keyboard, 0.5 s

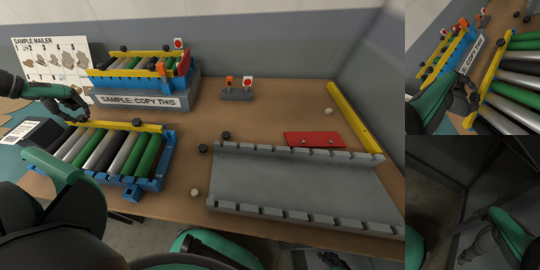R 326 646 -60, 0 100 0, 40 0 92, 96, tips 15 -12 123, 21 106 124, 4 106 125, -13 107 122, -28 104 102. L -424 303 348, 0 100 0, -70 0 -71, 11, tips 12 -28 125, 24 -64 125, 7 -44 74, -10 -42 66, -21 -40 60. Base. Head 24 42. Camera 1249, -5 77 63, 100 7 0

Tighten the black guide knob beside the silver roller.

L> z6 thumb -4 16 2 index 3 -15 3
